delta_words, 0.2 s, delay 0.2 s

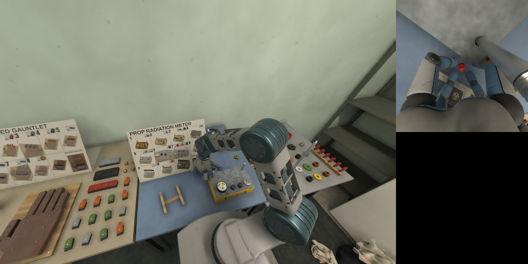R 31 708 412, 0 100 0, -99 0 -15, 31, tips 0 -25 157, 25 0 157, 0 25 157, -25 0 157. Base. Camera 725, 0 68 74, 100 0 0

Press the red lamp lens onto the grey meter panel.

R down 2 tipaway 0 close 8t500504500i496500500m500496500r504500500 B500500500
